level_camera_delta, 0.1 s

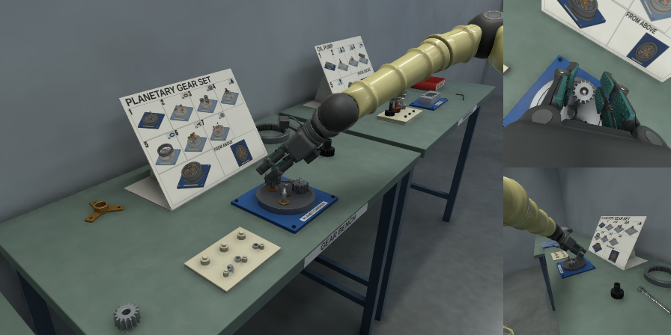R 50 445 896, -63 73 26, 38 -1 93, 41. Base. Camera 530, 0 44 90, 100 0 0

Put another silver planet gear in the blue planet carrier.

R500513501500500500490 B500500500
